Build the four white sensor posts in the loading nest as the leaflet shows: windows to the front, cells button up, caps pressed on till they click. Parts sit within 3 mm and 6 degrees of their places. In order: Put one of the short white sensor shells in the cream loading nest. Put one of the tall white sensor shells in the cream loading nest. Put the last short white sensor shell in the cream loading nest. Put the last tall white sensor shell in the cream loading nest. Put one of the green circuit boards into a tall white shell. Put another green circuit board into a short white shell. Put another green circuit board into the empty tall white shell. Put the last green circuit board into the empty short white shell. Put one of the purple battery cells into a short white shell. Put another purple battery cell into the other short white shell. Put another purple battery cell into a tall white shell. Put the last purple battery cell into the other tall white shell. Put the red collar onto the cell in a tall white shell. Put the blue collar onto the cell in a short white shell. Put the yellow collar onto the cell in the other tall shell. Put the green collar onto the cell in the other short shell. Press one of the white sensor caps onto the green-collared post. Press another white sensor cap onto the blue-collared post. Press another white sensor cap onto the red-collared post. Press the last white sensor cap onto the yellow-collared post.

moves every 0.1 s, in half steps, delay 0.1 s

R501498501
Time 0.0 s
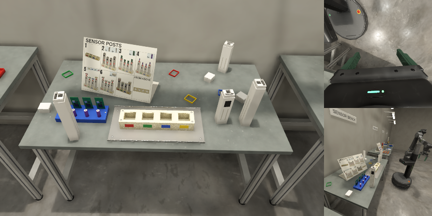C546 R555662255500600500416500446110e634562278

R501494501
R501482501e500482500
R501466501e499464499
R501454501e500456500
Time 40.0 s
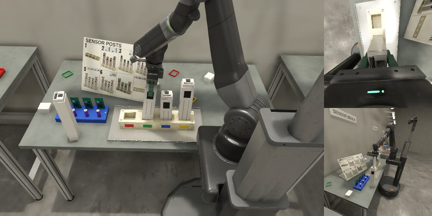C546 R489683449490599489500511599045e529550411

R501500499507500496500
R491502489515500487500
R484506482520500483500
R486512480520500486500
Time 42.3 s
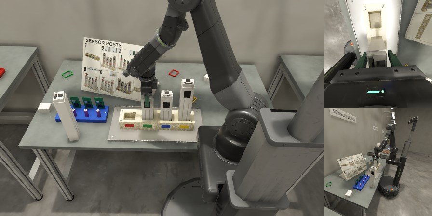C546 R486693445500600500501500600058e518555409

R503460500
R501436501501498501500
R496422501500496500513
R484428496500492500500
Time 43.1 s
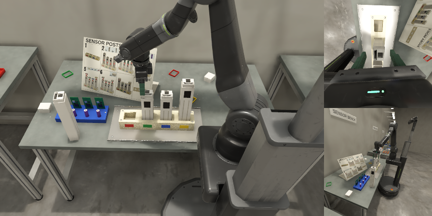C546 R478672443499600501485499599071e529547401

R393474469500436500500
R389472468500434500500
R388474469499434501500
R385476472497434500500
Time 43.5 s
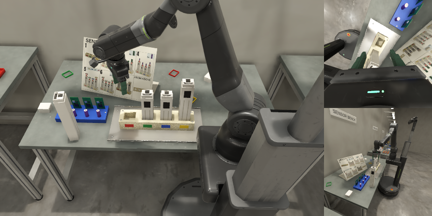C546 R455667437500600501442499581071e518552398

R385478475500432500500
R389482473500432500500
R392482470499434501500
R391484472499436501500
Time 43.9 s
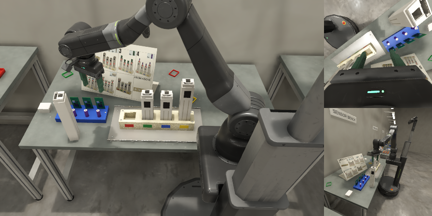C546 R429662431501600500409500541071e504562396

R394490475500440500500
R413502477500452500500
R437510481500464503500
R460512486500474503500
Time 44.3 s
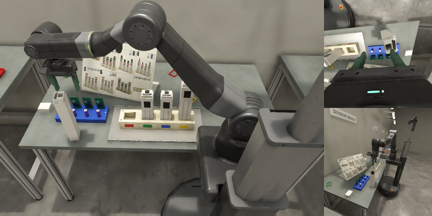C546 R406660425501600500400501498071e489576394

R476512493499484501500
R486510497499492501500
R490504499500496500500
R496502499500498500500
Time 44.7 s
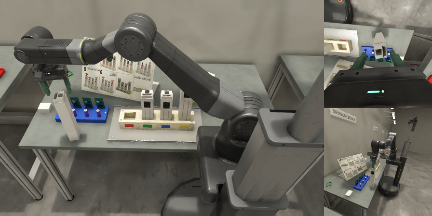C546 R399663423500600500401500483071e484583394

R500500500
hold
hold
hold
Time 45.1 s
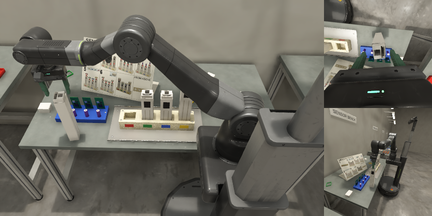C546 R398663423500600500402500483071e484584394

R500514500
R499532501
R497552500
R497562500
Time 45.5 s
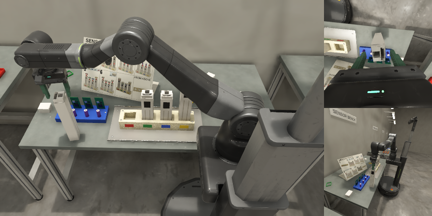C546 R397668423500600500402500483071e483586394

R499552501
R501534501501500501463
R504520501
R503512500
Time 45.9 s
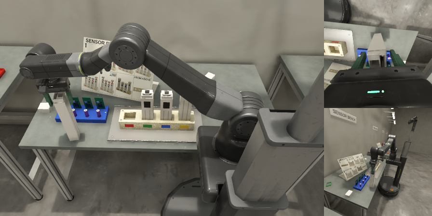C546 R397679423500600500402500483071e480590394

hold
hold
hold
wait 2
R507482501500496500500
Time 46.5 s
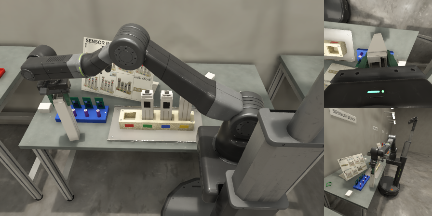C546 R397680423500600500402500483045e480591394

R514462505499492501500
R528446514497484503500
R544436523496472501500
R567430532496456501500
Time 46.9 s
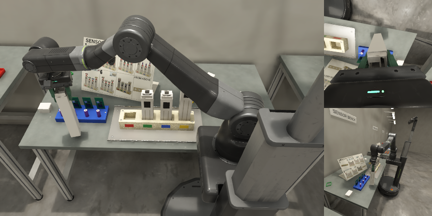C546 R401672425499600499404499473045e483585395

R585432536496444501500
R597442541493438502500
R600456544493434502500
R607474548492432500500
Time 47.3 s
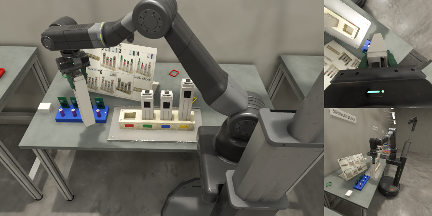C546 R420659434499600494424495435045e497569399

R612490548491430497500
R610500548493432496500
R601506542494436497500
R583512536494448497500
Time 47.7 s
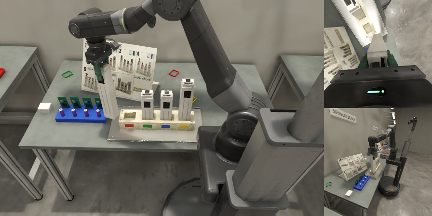C546 R444657444505599488467491406045e510559404

R563516527496460496500
R543514519497472497500
R528512514499482499500
R519508510500490500500
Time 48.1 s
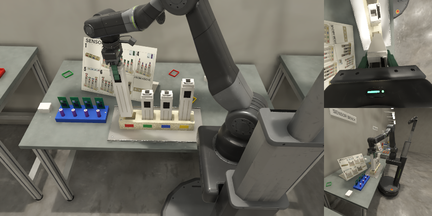C546 R456661450510599487494488401045e515557408

R513506504500494500500
hold
hold
hold
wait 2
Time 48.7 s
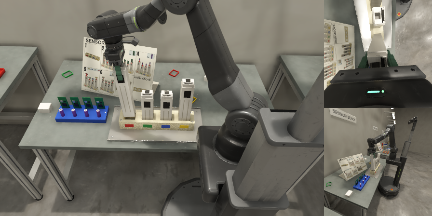C546 R458662451510599488498488401045e515557409

R501500499
R500504500
R500508500
R501508499
R501508499
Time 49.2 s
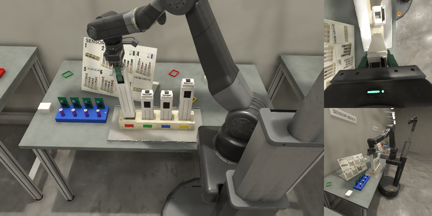C546 R458663451510599488498488401045e515557409

R501508499
R503506500
R503502500
hold
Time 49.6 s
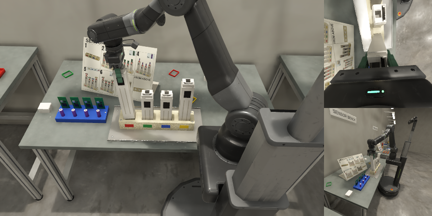C546 R458666451510599488498488401045e514558409

hold
R499496501
R497496503
R508498491506500506500
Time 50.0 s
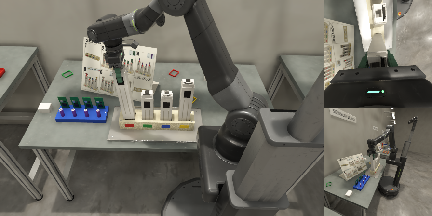C546 R457666451510599488498488401045e514558410

R521500476513500513500
R528502468516500515500
R526508473514500514500
R517518483509500508500
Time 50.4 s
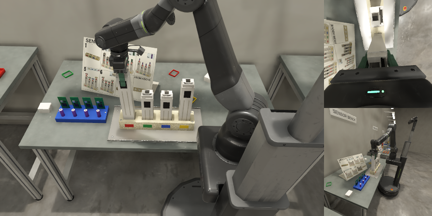C546 R462667446502600497499497400045e519553405

R508524494
R504530499
R504530499
R504522499
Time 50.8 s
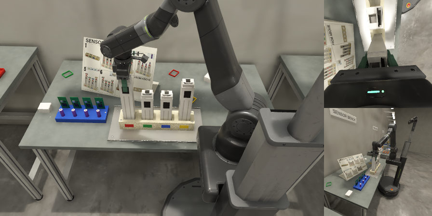C546 R463673445499600499499499400045e520553403

R504510499
R503502500
R503500500
hold
hold
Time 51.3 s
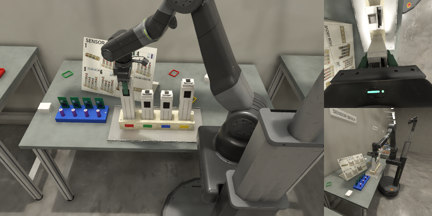C546 R463676445499600499499499400045e518554404

R501500499500500500514
R501500499500500500513
hold
hold
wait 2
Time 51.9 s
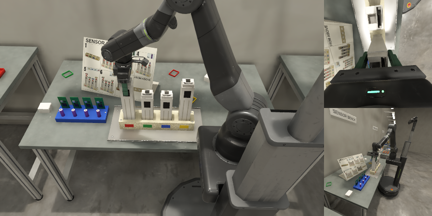C546 R463676445499600499499499400058e518554404

hold
hold
hold
R503482500
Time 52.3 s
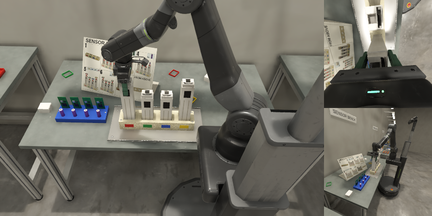C546 R463676445499600499499499400058e518554404

R500462500
R499440501
R497426503
R487432504
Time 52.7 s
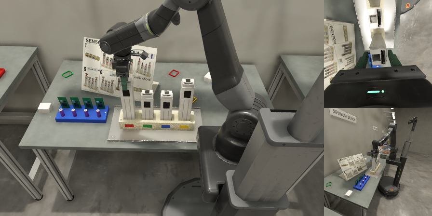C546 R463666445499600499499499400058e522551402

R473452507500500500470
R449478518
R431504525
R425532528
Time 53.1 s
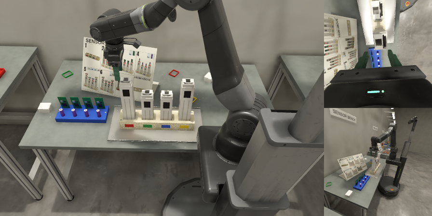C546 R454658448499600499499499400058e522551402

R425554528
R425570528
R424580527
R423588525
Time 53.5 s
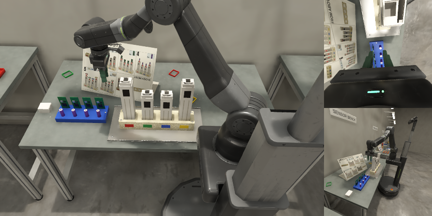C546 R437671454500600499499499400028e506564408

R423592525501500501500
R421590524
R423584525
R434572522501500501500
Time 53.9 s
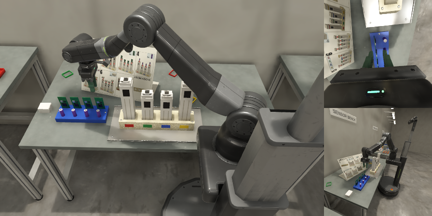C546 R419691460500600499499499400028e489585415

R449558518
R466536512
R480520509
R490510504
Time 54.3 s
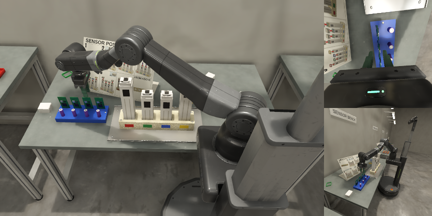C546 R408702464500600500499500400028e480604418

R493506502
R497502500
hold
hold
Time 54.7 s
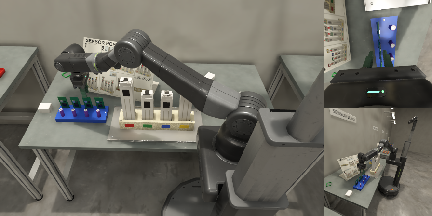C546 R407703465500600500499500400028e479607418

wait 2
R503508497
R503518494
R501522496
R501518499500498500472
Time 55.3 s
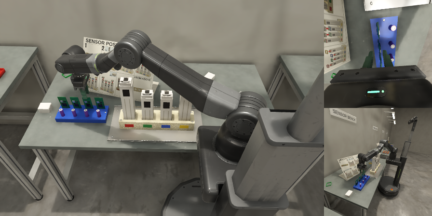C546 R407706464500600500499500400028e478608418

R503514500
R503510500
hold
hold
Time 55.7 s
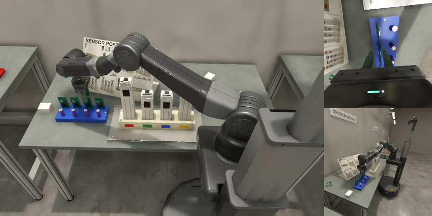C546 R407709464500600500500500400028e478610419

hold
hold
hold
hold
R504482499
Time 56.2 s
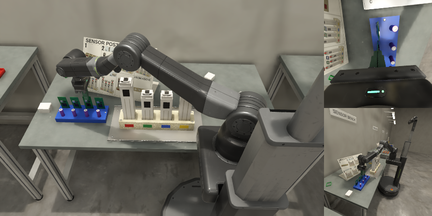C546 R407709464500600500500500400001e477610419

R506466497
R506452497
R510442498
R516418501
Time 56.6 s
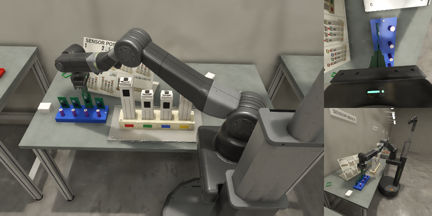C546 R408702464500600500500500400001e479606418

R520400503500500497500
R527400504
R541412504
R564428500500500497500
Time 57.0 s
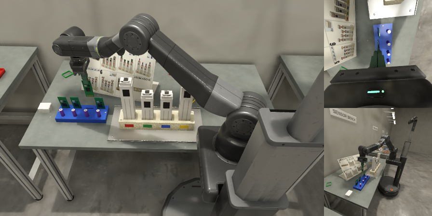C546 R413681465501600500500500400001e485593417

R586440497500500494500
R605444498500500494500
R617444500500500494500
R620444500500500494500
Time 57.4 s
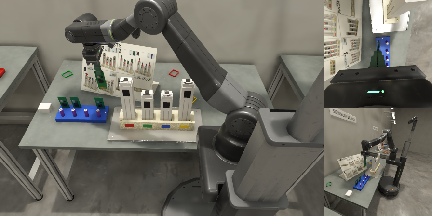C546 R433668465504600500500500400001e497575415

R617446497500500494500
R619448490500500494500
R620448483500500492500
R617448477
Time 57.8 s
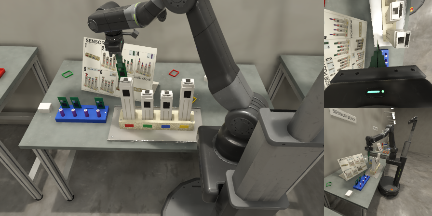C546 R459656463507600500500500400001e516557411

R616446473500500494500
R617444469500500492500
R615446464
R613448464500500494500
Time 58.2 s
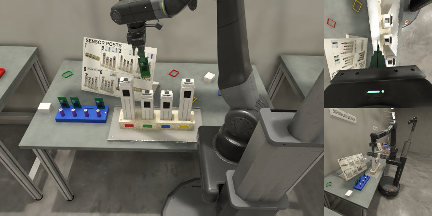C546 R485645457512599500500500400001e536545403

R613450464500500492500
R610456462
R607464459498500493500
R596484462498500493500
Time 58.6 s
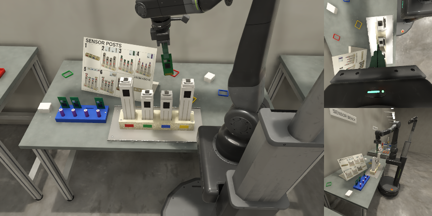C546 R509635448515599500500500400001e557537391

R579504468500500494500
R556512477
R538510484500500497500
R523508491
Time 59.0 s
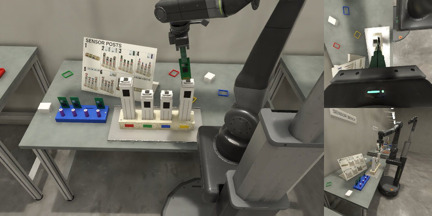C546 R524635442518598500500500400001e570536383

R513506496
hold
hold
hold
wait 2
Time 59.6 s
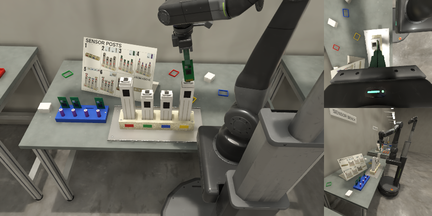C546 R527636441519598500500500400001e571536381

hold
hold
R500500500
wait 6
R501502501
R503506500
R503508500499500499500
R503508500
